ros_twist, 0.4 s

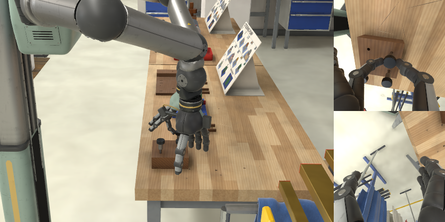R 476 -337 190, 1 3 -100, 43 90 3, 122, tips 0 -71 144, 23 69 147, 0 69 147, -23 69 147. L 457 -3 100, -10 0 -99, 99 5 -10, 21, tips 0 21 144, 23 -99 132, 0 -18 146, -23 -100 132. Base. Camera 415 -1407 806, 0 91 -41, 100 1 1

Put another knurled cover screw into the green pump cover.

right_twist: {linear: {x: 0.000, y: 0.000, z: 0.000}, angular: {x: 0.00, y: 0.00, z: 0.00}}
right_gripper: {position: 0.122}
right_thumb: {thumb_x: 0.000, thumb_y: 0.000, thumb_z: 0.000}
right_index: {index_x: 0.000, index_y: 0.000, index_z: 0.000}
right_middle: {middle_x: 0.000, middle_y: 0.000, middle_z: 0.000}
right_ring: {ring_x: 0.000, ring_y: 0.000, ring_z: 0.000}
left_twist: {linear: {x: -0.001, y: -0.002, z: 0.062}, angular: {x: 0.00, y: 0.00, z: 0.00}}
left_gripper: {position: 0.006}
left_thumb: {thumb_x: 0.000, thumb_y: 0.004, thumb_z: 0.003}
left_index: {index_x: 0.000, index_y: 0.019, index_z: 0.011}
left_middle: {middle_x: 0.000, middle_y: -0.009, middle_z: 0.009}
left_ring: {ring_x: 0.000, ring_y: 0.019, ring_z: 0.014}
cmd_vel: {linear: {x: 0.000, y: 0.000}, angular: {z: 0.000}}
